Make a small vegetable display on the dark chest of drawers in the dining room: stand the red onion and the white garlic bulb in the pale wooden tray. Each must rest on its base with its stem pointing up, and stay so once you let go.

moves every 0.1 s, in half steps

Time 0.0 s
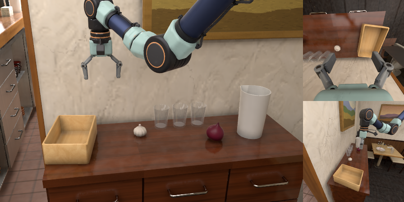C523 R464585497500600500402500481096e516548446

hold
B503502502
B511506506
B523512511
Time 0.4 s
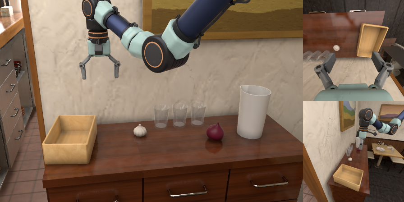C523 R461585499500600500402500480096e514548447

B535518517
B545523522
B551527525
B556530528
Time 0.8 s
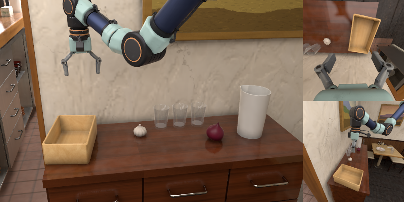C523 R441585509500600500403500474096e500548459

B558532529
B558531529
B554529527
B549526525
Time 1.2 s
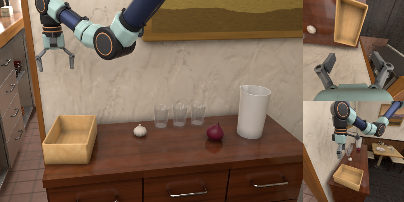C523 R416585520500600500406500466096e478548475

B543523522
B534518517
B523512511
B510505505
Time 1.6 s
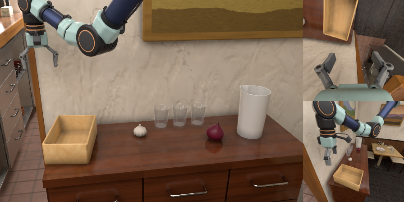C523 R401584525500600500408500462096e463548484

hold
hold
hold
hold
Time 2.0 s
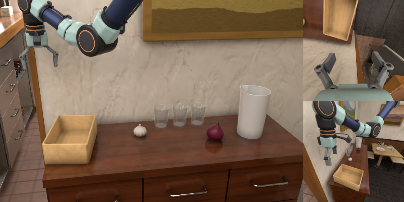C523 R402585524500600500408500462096e463548484

R515514501500500500495
R533530504500504500491
R555552508500510500500
R567564510500518500495
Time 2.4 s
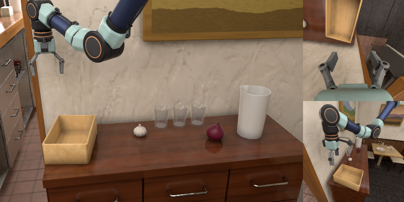C523 R410592526500600500406500466085e469553483

R576570509500528500500
R579572511500534500500
R579568511500536500500
R581564512501538498500
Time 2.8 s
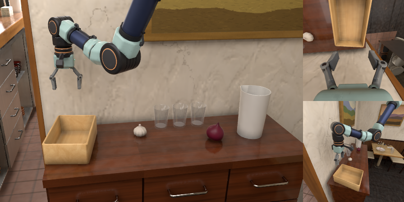C523 R426606528500600500401500490082e481561479

R581560512501538498500
R583558512500538500500
R586552511502538501500
R587548512503538499500
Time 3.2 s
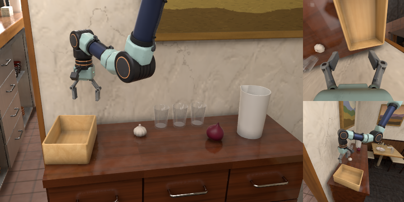C523 R441617530500600500401500514082e493566474

R591544513501538498500
R591542513500538500500
R596538511500538500500
R598534514501538498500
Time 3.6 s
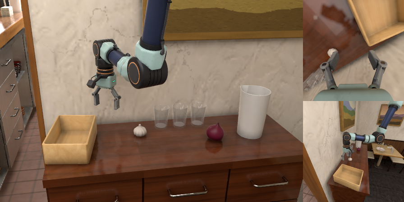C523 R463626533499600499410500544082e502569468

R597528515501536498500
R601526515501536498500
R600522512503530499500
R596520513503524499500
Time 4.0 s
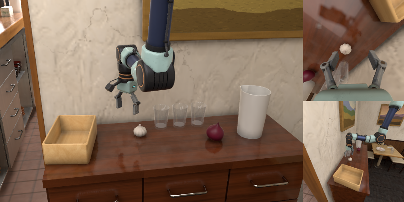C523 R481631536499600500422500562082e508570464

R579516511501514498500
R552510509
R528504506501502498500
R514502503
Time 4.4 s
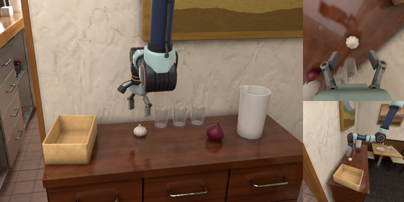C523 R494634537499600500426500568082e510570463

hold
hold
hold
hold
hold
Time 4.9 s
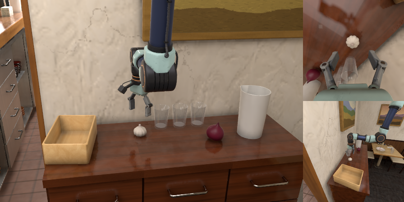C523 R494634537500600500427500568082e510570463

R500516500
R501536498
R501560496
R501574498
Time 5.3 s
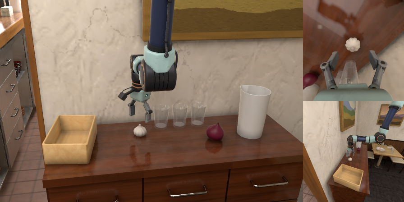C523 R494641537500600500427500568082e510570463

R501570498
R501554498
R500540500
R500528500
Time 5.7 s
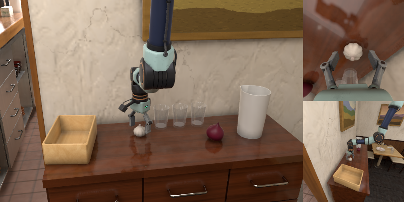C523 R494654537500600500427500568082e509569467

R498520499
R498514499
R499508502
hold
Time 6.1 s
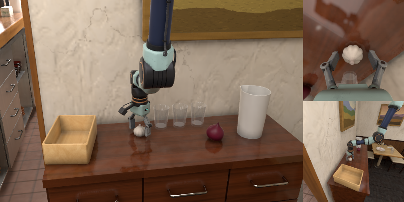C523 R494657537500600500427500568082e509569468

hold
R500500500500500500460
R500500500500500500460
R500500500500500500460
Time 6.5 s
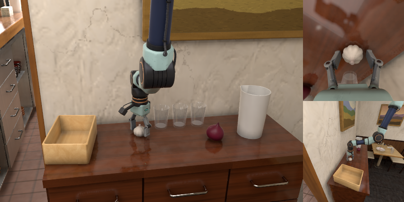C523 R494657537500600500427500568064e509569468

R500500500500500500467
hold
hold
R500498500
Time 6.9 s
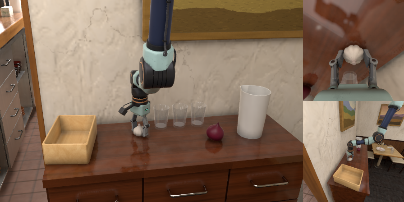C523 R494656537500600500427500568054e509569468

R500490500
R500478500
R500464500
R501454498
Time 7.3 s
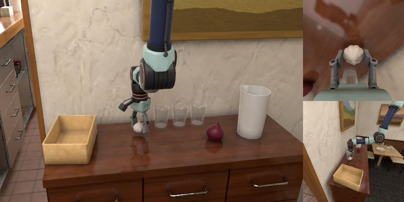C523 R494652537500600500427500568053e510569466

R500452500
R500460500
R499476502
hold
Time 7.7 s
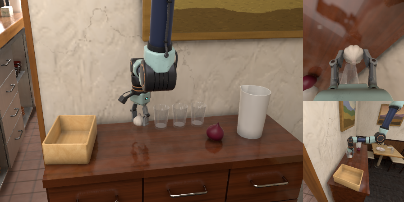C523 R494644537500600500427500568053e510570464

R500498500
hold
hold
R496482500
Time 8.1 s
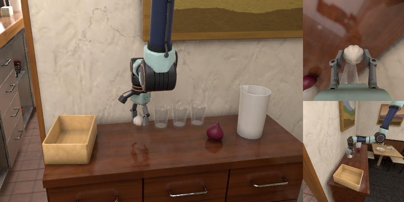C523 R494644537500600500427500568053e510570464

R490462498
R469444492500498500500
R445438488
R418444484498496499500
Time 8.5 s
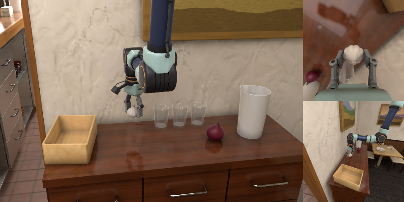C523 R486632535500600501426500567053e510570462

R406458482498496499500
R397472478497496501500
R396482475499496502500
R394488475499494502500
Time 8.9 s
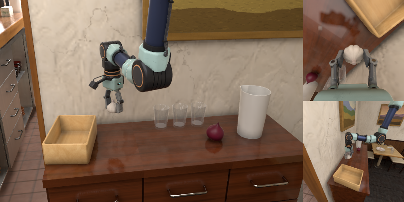C523 R466627530501600501424500565053e506569464

R393492477499494502500
R393496478
R392498476499496502500
R397500478499496502500
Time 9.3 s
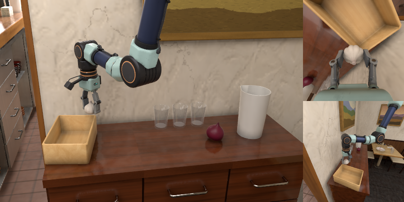C523 R444626526501600500422501562053e497568469

R402500478499496502500
R421500483
R443498487
R471498493
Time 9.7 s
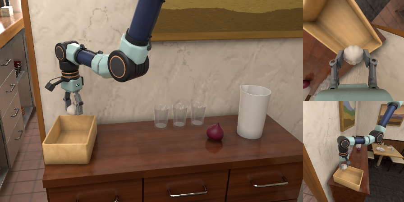C523 R430626523501600500421500561053e488565473

R488500498
hold
hold
hold
R500516500
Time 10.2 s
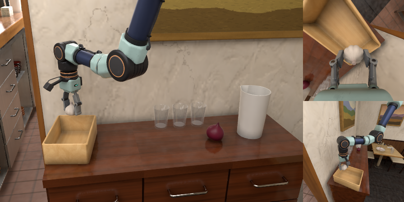C523 R429626522500600500421500561053e487564473

R502538501
R504564500
R504580500
R503582499
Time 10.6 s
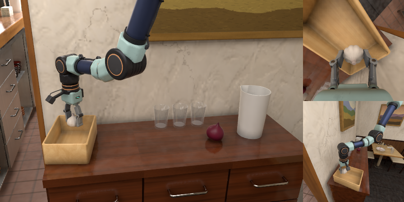C523 R429641522501600499421501561053e486564475

R499570502
R500554500
R500540500
R500526500
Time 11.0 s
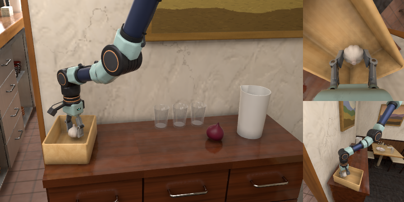C523 R429651522501600500421500561053e483562477

R500520500
R500514500
R500508500
R500506500
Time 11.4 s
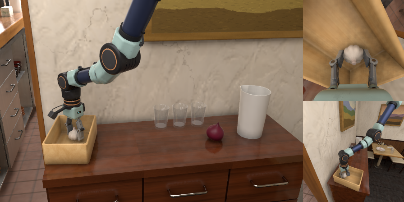C523 R429654522500600500421500561053e481561478

R500504500500500500516
R500502500
hold
hold
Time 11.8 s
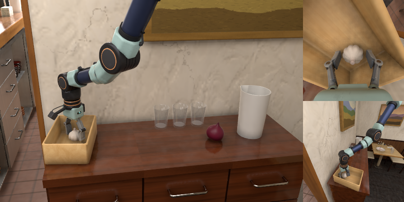C523 R429654522500600500421500561070e481560479

hold
hold
R500488500
R500472500
R500448500
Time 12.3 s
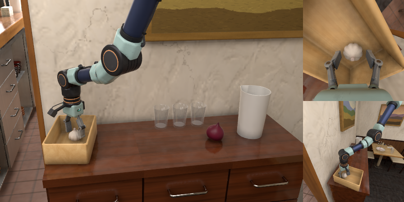C523 R429652522500600500421500561070e482561477

R504428501500500500509
R523416502
R546412503498500499517
R576434503
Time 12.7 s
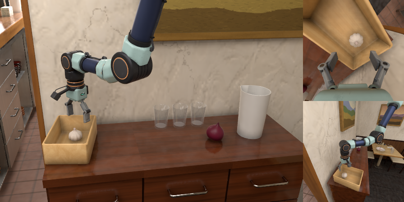C523 R435633523499600500421499561087e490566472

R600458506499500497508
R616480505
R617490506
R620498505
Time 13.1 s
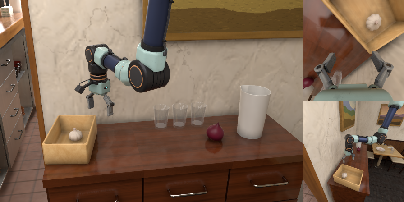C523 R459629524499600500421499561095e503569464

R617500506
R617502506
R616502505
R617502506
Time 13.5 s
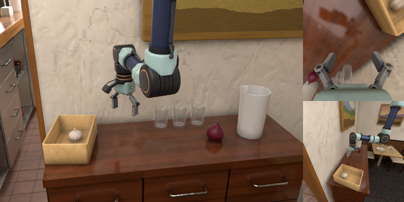C523 R483629525499600500421499561095e511571455

R617500506
R617500506
R617502506
R617502508
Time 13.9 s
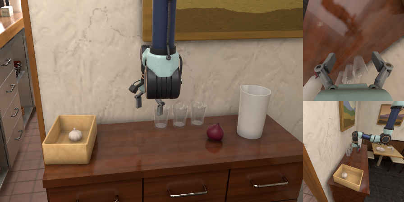C523 R504629527499600500421499561095e513571451

R617500506
R617500506
R619500507
R619500507
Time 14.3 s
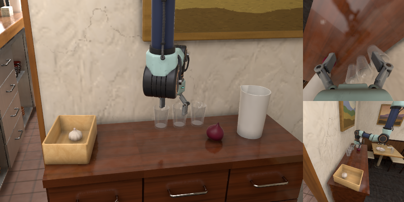C523 R528629528499600500421499561095e513571453

R617500506
R617500508
R619502507
R616506505
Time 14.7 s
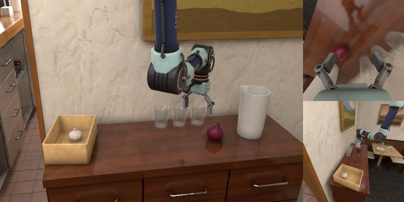C523 R555629529499600500421499561095e517570461

R609512505
R581516505
R554518504
R527514502
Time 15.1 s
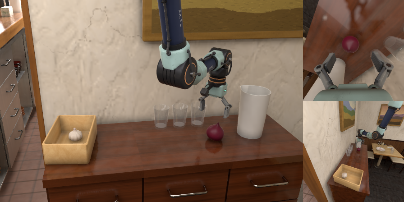C523 R570633530500600500421500561095e525568469

R513508501
R504504500
hold
hold
hold
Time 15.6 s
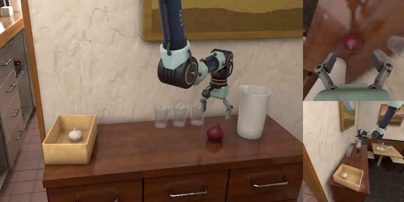C523 R571633530500600500421500561095e525568469

hold
R504516501
R506534500
R509552499
R509564499
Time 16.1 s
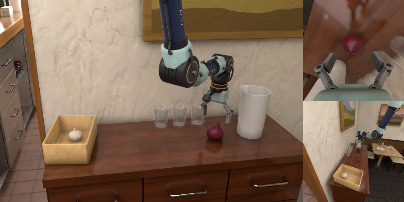C523 R572640530500600500421500561095e527567471

R506562500
R503550499
R501536498
R500526500
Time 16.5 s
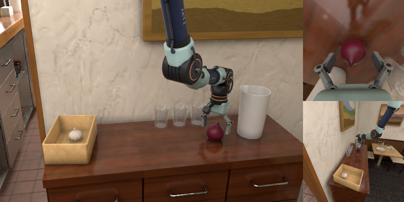C523 R573651530500600499421500561095e529566474

R499518502
R498514499
R500508500
hold
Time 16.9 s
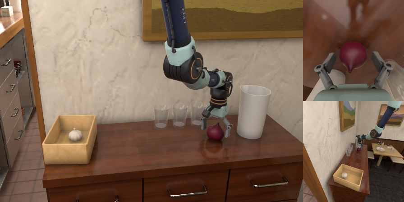C523 R573654530500600500421500561095e530566475

hold
R499500497500500500460
hold
R500500500
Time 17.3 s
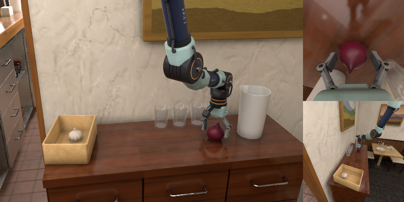C523 R573654530500600500421500561085e530566474

hold
hold
hold
R500498500
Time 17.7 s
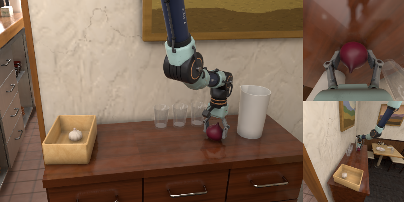C523 R573654530500600500421500561072e530566475

R500490500
R500478500
R500464500
R500452500
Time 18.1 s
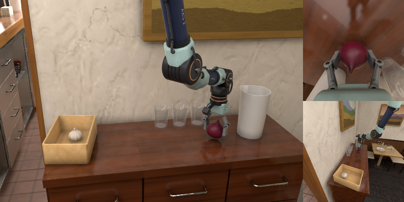C523 R573650530501600500421500561071e528567473

R502450501
R500458500
R500476500
hold
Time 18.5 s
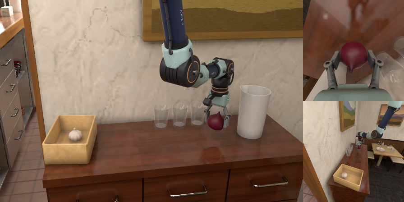C523 R573641530501600500421500561071e527567471

hold
hold
hold
R496478500
R485458499
